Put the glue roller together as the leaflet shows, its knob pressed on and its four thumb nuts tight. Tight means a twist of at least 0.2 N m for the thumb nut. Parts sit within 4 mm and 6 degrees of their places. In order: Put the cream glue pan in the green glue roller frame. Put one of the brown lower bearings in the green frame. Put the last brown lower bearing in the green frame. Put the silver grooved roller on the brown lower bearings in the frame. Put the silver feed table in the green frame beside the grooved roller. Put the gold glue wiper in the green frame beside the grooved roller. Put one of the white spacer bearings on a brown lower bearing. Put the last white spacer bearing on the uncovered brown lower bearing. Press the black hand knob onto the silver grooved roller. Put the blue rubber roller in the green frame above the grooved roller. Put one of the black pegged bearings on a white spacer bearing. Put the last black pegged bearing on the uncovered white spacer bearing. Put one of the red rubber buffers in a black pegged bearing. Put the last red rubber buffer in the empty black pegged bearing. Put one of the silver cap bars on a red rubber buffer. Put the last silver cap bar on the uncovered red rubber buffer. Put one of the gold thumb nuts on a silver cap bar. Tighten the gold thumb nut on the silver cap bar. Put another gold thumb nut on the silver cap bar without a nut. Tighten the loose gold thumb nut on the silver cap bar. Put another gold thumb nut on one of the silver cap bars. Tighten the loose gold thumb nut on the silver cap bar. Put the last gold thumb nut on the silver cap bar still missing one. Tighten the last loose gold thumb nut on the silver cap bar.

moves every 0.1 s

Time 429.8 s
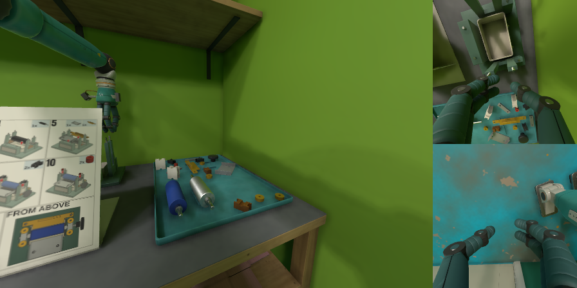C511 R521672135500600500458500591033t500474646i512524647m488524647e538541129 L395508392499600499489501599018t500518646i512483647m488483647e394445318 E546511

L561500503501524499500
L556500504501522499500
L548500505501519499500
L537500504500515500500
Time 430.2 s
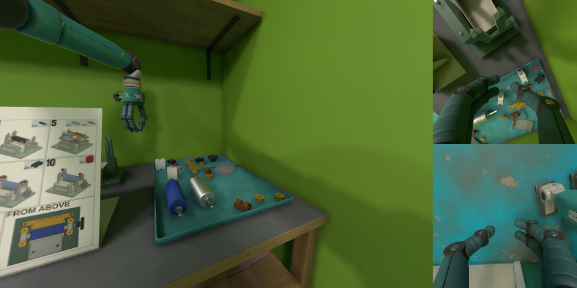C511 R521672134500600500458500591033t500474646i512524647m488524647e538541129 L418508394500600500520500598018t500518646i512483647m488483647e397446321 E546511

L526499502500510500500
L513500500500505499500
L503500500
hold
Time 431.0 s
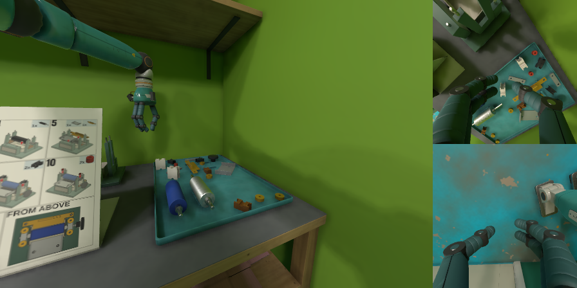C511 R521672134500600500458500591033t500474646i512524647m488524647e538541129 L428508394500600500536500593026t500522646i512479647m488479647e400448324 E546511

L544502498500518500500
L552508497500522501500
L556515497500527501500
L556520498500528500500
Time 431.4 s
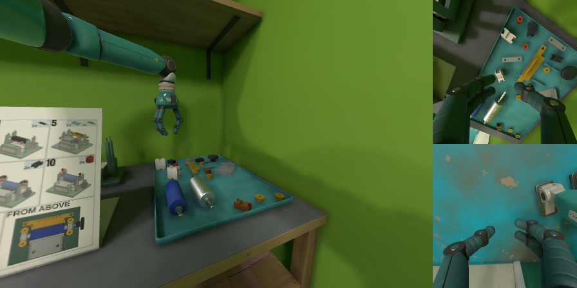C511 R521672134500600500458500591033t500474646i512524647m488524647e538541129 L451512393499600500567500574032t500525646i512476647m488476647e408452331 E546511

L552521498500526499500
L547520499500523499500
L542518499500520500500
L533514499500514500500
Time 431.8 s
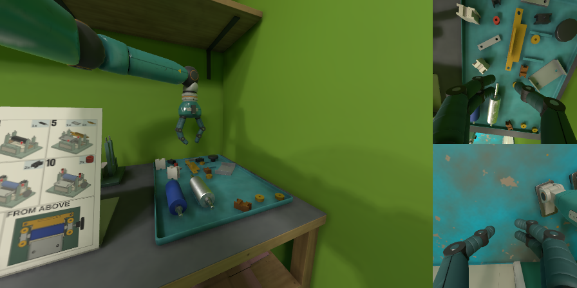C511 R521672135500600500458500591033t500474646i512524647m488524647e538541129 L469520393500600500586501551032t500525646i512476647m488476647e420459337 E546511

L522510499500509500500
L511505499501505500500
L503502500
L500500500500500499500
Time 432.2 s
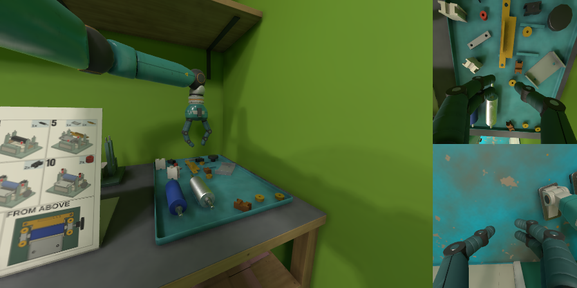C511 R522672135500600500458500591033t500474646i512524647m488524647e538541129 L475523393499600501590500543032t500525646i512476647m488476647e424461339 E546511

hold
hold
B501500500
B509499500
B522497501
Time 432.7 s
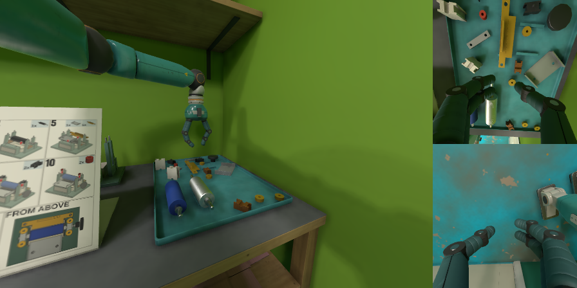C511 R522672135500600500458500591033t500474646i512524647m488524647e539541130 L475522393500600500590499543032t500525646i512476647m488476647e424462339 E546511

B531496501
B529497501
B517498501
hold
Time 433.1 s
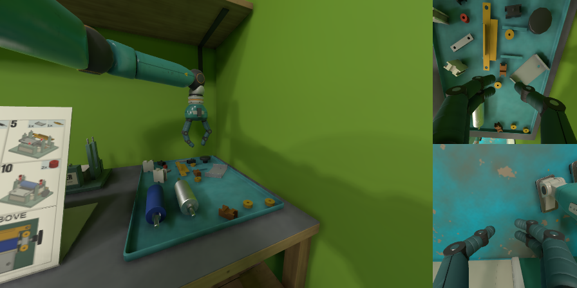C511 R521671134500600500458500591033t500474646i512524647m488524647e537540129 L475523393500600500590500543032t500525646i512476647m488476647e423461338 E546511

hold
hold
hold
hold
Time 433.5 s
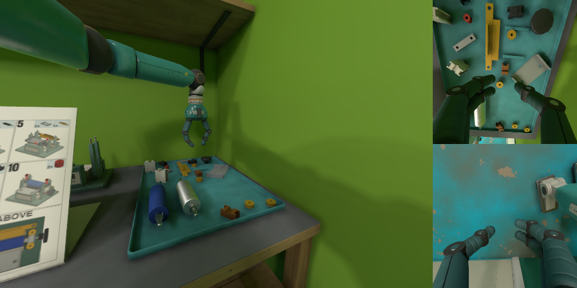C511 R521672134500600500458500591033t500474646i512524647m488524647e538541129 L475523393500600500590500543032t500525646i512476647m488476647e424461339 E546511

hold
hold
hold
Le501495500
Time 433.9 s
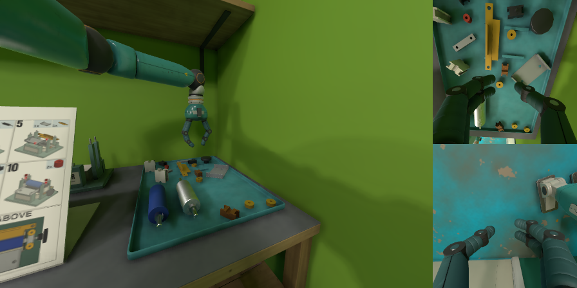C511 R521672135500600500458500591033t500474646i512524647m488524647e538541129 L475523393500600500590500543032t500525646i512476647m488476647e424461339 E546511

Le503489500
Le502488499
Le502489499
Le502491499
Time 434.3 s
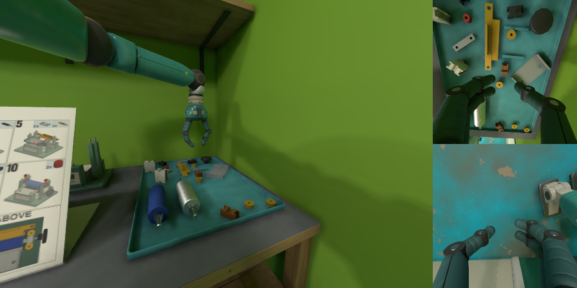C511 R521672134500600500458500591033t500474646i512524647m488524647e538541129 L475523393500600500590500543032t500525646i512476647m488476647e425457338 E546511

Le501490498
hold
hold
hold
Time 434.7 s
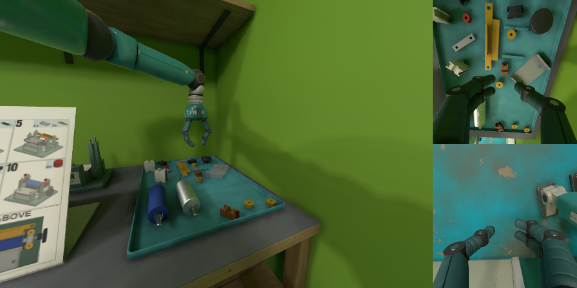C511 R521672135500600500458500591033t500474646i512524647m488524647e538541129 L475522393500600500590500543032t500525646i512476647m488476647e425454338 E546511

hold
L500510500
L501520499
L501530498e503507502
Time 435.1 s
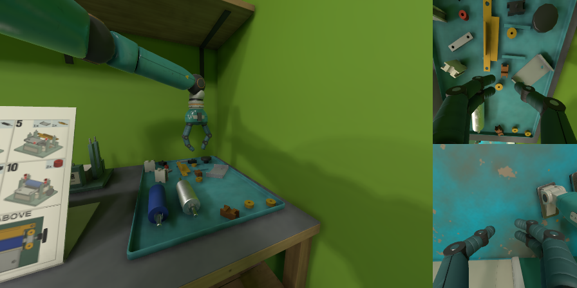C511 R521672134500600500458500591033t500474646i512524647m488524647e539541129 L476528392500600500590500543032t500525646i512476647m488476647e426456338 E546511

L500534498e503509502
L500530498e503509502
L500522499
L500510500
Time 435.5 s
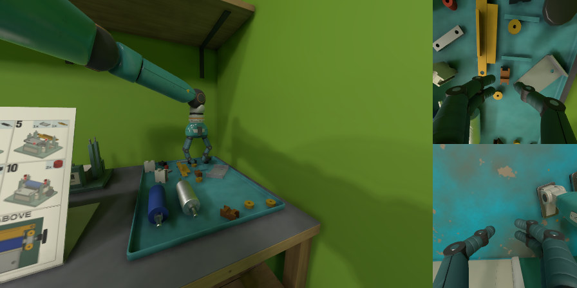C511 R522672135500600500458500591033t500474646i512524647m488524647e538541129 L476539392500600500590500543032t500525646i512476647m488476647e427459339 E546511

L499504500
L500500500
hold
L501501500
L501509499500501500500
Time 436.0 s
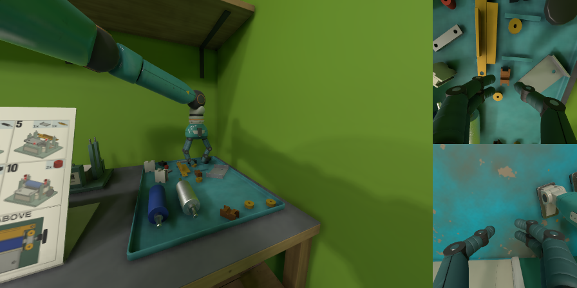C511 R521672135500600500458500591033t500474646i512524647m488524647e538541129 L476541392500600500590500543032t500525646i512476647m488476647e427460339 E546511

L502519498
L501524499500501500500
L500523501
L500518500
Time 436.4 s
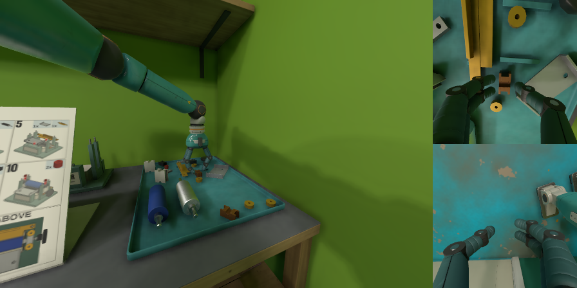C511 R521672134500600500458500591033t500474646i512524647m488524647e538541129 L476551392500600500591500542032t500525646i512476647m488476647e429464340 E546511

L501513499
L500507499
hold
hold
Lt500495500i500505500m500505500
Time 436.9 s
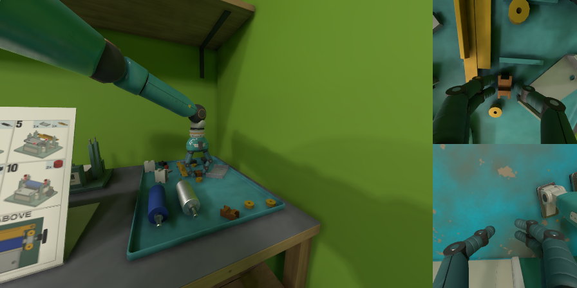C511 R521672135500600500458500591033t500474646i512524647m488524647e538541129 L476553391500600500591500542031t500525646i512476647m488476647e430466340 E546511

Lt500494500i500506500m500506500
Lt500494500i500506500
Lt500494500i500506500m500506500
Lt500494500i500506500m500506500
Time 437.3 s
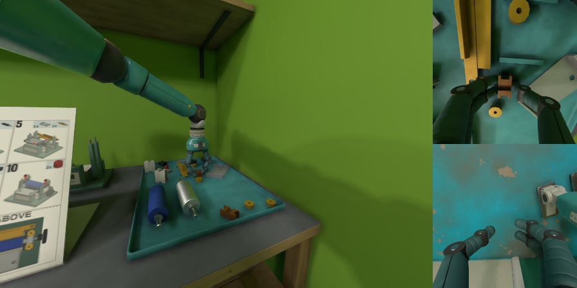C511 R521672134500600500458500591033t500474646i512524647m488524647e538541129 L476553391500600500591500542019t500518646i512482647m488482647e430466340 E546511

Lt500498499i500502499m500501499
Lt500488495i500510496m500509496
Lt500477488i500518492m500518492
Lt500470483i500524489m500524489
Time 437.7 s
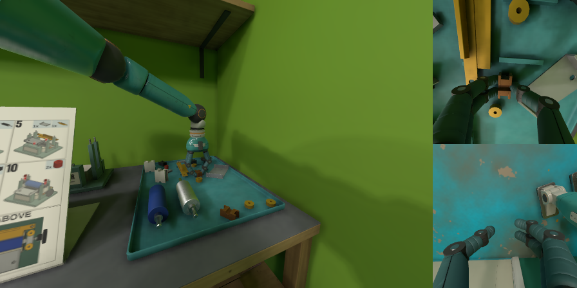C511 R521672134500600500458500591033t500474646i512524647m488524647e538541129 L476553391500600500591500542016t500516645i512483647m488483646e430466340 E546511

hold
Li500524489
Lt500472485
L500498500
L500489500
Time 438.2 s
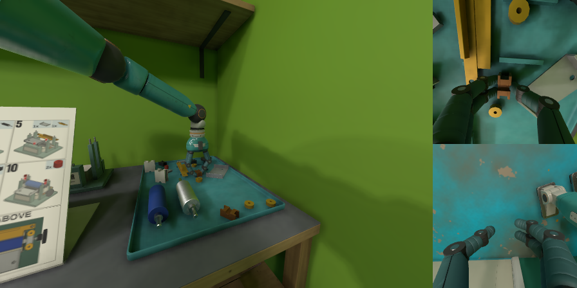C511 R521672134500600500458500591033t500474646i512524647m488524647e538541129 L476553391500600500591500542015t500515645i512483647m488483646e430466340 E546511

L500478500
L497470499
L491465498
L477465494
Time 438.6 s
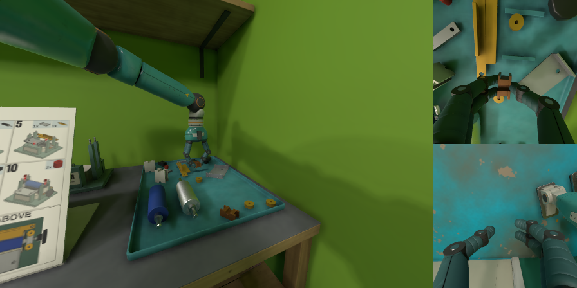C511 R521672135500600500458500591033t500474646i512524647m488524647e538541129 L474541391500600500591500542015t500515645i512483647m488483646e425460339 E546511

L463467491
L451469490
L445471491499500500500
L443472491
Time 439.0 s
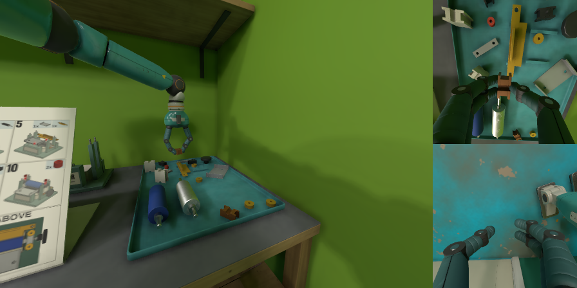C511 R521672134500600500458500591033t500474646i512524647m488524647e538541129 L455527387500600500591500542015t500515645i512483647m488483646e408452331 E546511

L444473490
L442474490
L439475490
L438477489e471491469
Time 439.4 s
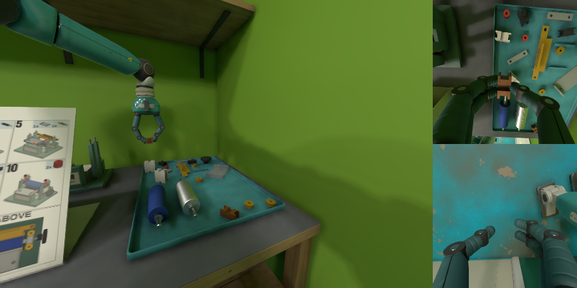C511 R521672134500600500458500591033t500474646i512524647m488524647e538541129 L429516382500600500591500542015t500515645i512483647m488483646e393445318 E546511

L440479487500499500500e473494469
L439481486e476495470
L437482486
L437485487
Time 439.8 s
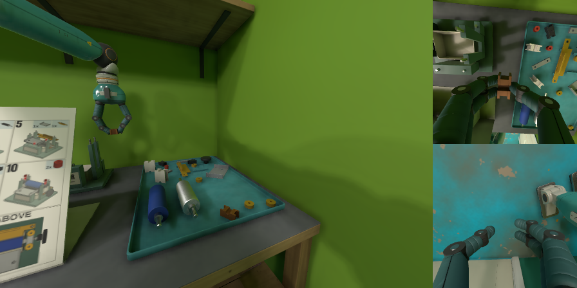C511 R522672135500600500458500591033t500474646i512524647m488524647e538541129 L402507376501600500590499543015t500515645i512483647m488483646e383442304 E546511

L438488488
L438493489
L437498489e492503488
L436502489e493507493
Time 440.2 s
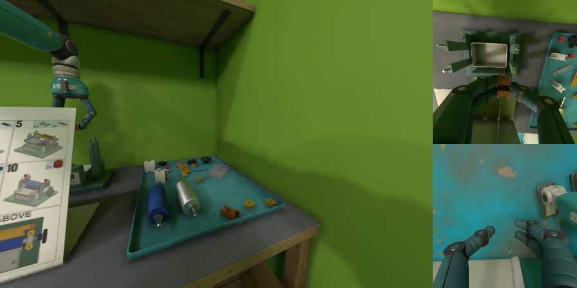C511 R521672135500600500458500591033t500474646i512524647m488524647e538541129 L375504371501600500590499543015t500515645i512483647m488483646e378441296 E546511

L436504489
L440502490
L449501491
L466506494
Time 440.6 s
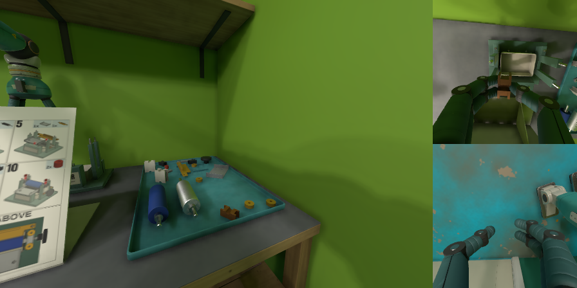C511 R521672134500600500458500591033t500474646i512524647m488524647e538541129 L349505366501600500590499543015t500515645i512483647m488483646e378444297 E546511

L480510496
L492507499
L498502499
hold
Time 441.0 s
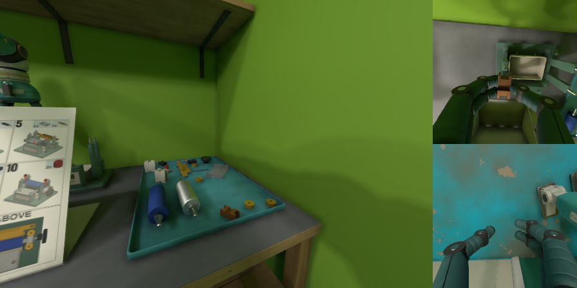C511 R521672134500600500458500591033t500474646i512524647m488524647e538541129 L344508365500600500590500543015t500515645i512483647m488483646e378446299 E546511

L500500500
hold
L500501500500499501500
L502508499499499503500
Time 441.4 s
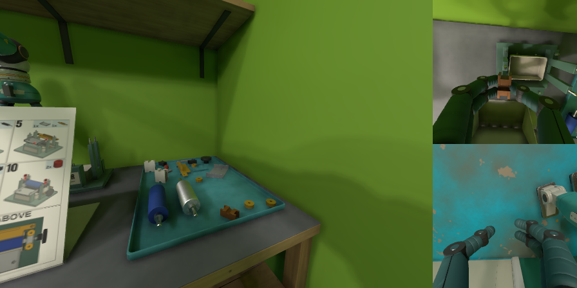C511 R521672134500600500458500591033t500474646i512524647m488524647e538541129 L344509365499600500590501543015t500515645i512483647m488483646e378446298 E546511

L502514498498499505500t500473486i500525488m500524489
L501517499
L500516500
L500509500
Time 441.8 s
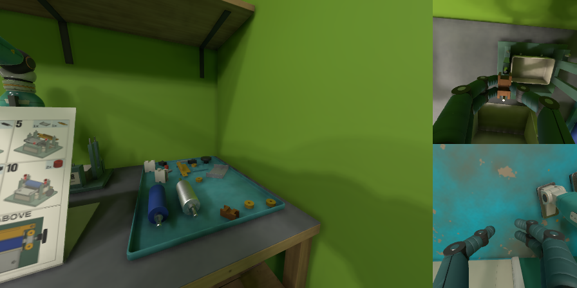C511 R521672134500600500458500591033t500474646i512524647m488524647e538541129 L344516364495600498590505544015t500515645i512484647m488483646e378446298 E546511

L500502500
hold
hold
L501503500
L501506500e498504498
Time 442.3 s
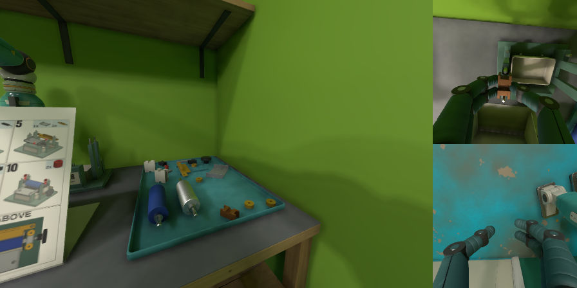C511 R521672134500600500458500591033t500474646i512524647m488524647e538541129 L344516364495600498590505544015t500515645i512484647m488483646e378447298 E546511

L501508500
L500510499
L499517500
L499524500
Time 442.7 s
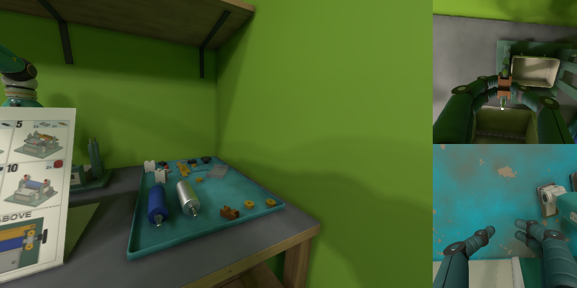C511 R521672135500600500458500591033t500474646i512524647m488524647e538541130 L344522364495600498590505544015t500515645i512484646m488483646e377449299 E546511

L499527500
L499527500
L500526500
L500525500
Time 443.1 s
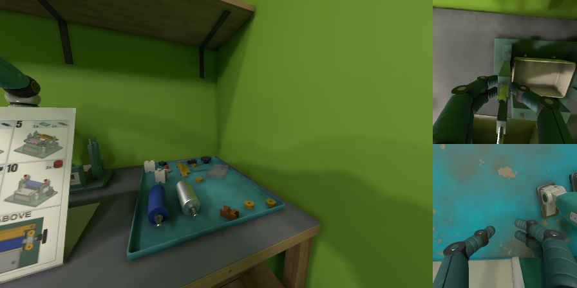C511 R521672134500600500458500591033t500474646i512524647m488524647e538541130 L344534364496600498590505544015t500516645i512484646m488483646e378453301 E546511

L500519500e500510503
L499511501
L499505500
hold
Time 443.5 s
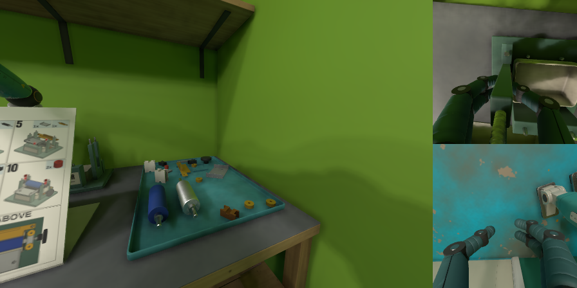C511 R521672135500600500458500591033t500474646i512524647m488524647e538541130 L344540364496600498590505544015t500516645i512484646m488484646e378456303 E546511

hold
hold
Lt500486494i500513495m500513495
Lt500499500i500501500m500501500
Lt500501500i500499500m500499500
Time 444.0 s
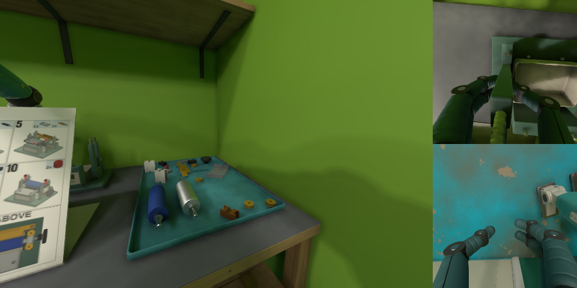C511 R521672135500600500458500591033t500474646i512524647m488524647e538541129 L344540364495600498590505544017t500517645i512483647m488483647e378456303 E546511

Lt500502500i500497500m500497500
Lt500503500i500496500m500496500
Lt500505500i500494500m500494500
Lt500505500
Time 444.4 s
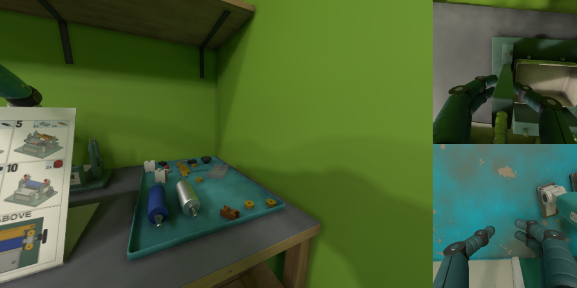C511 R521672134500600500458500591033t500474646i512524647m488524647e538541129 L344540364495600498590505544025t500521645i512479647m488479647e378456303 E546511

Lt500504500m500497500
hold
hold
hold
hold
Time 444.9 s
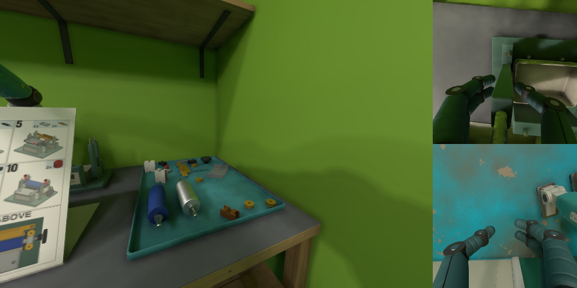C511 R521672134500600500458500591033t500474646i512524647m488524647e538541129 L344540364495600498590505544032t500525646i512476647m488476647e378456303 E546511

L500495500500501500500
L500486501
L500478500500501500500
L500475500500501500500
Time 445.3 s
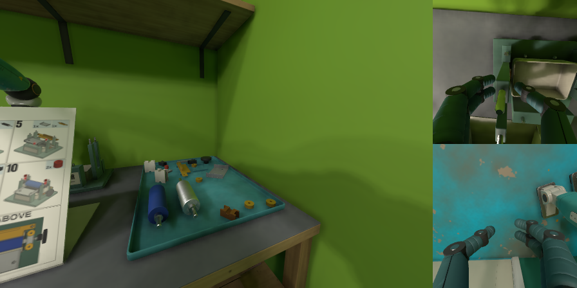C511 R521672135500600500458500591033t500474646i512524647m488524647e538541129 L344533365495600498590505542032t500525646i512476647m488476647e378453301 E546511

L500474500500501500500
L499473500500502500500
L500473500
L502473501500501500500
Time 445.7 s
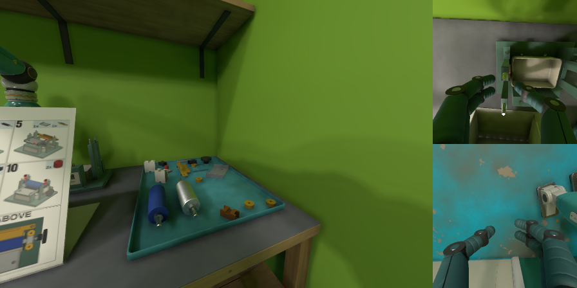C511 R521672135500600500458500591033t500474646i512524647m488524647e538541129 L344521365495600499591505540032t500525646i512476647m488476647e377449299 E546511

L507473503500502500500
L514471504499503500500
L526473505499510499500e500492494
L541477507499521499500e499494492
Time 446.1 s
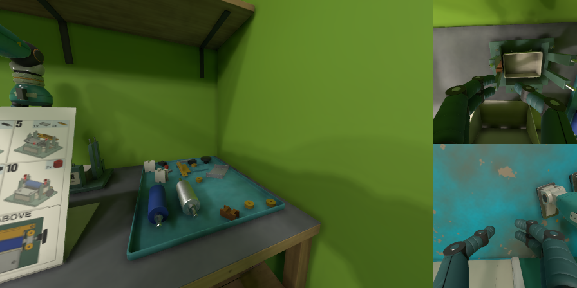C511 R521672134500600500458500591033t500474646i512524647m488524647e538541129 L353509367496600499595505529032t500525646i512476647m488476647e378444297 E546511

L553479508499528499500e500493494
L559479508498528499500e502494499
L562480509498526499500
L564483510499524499500
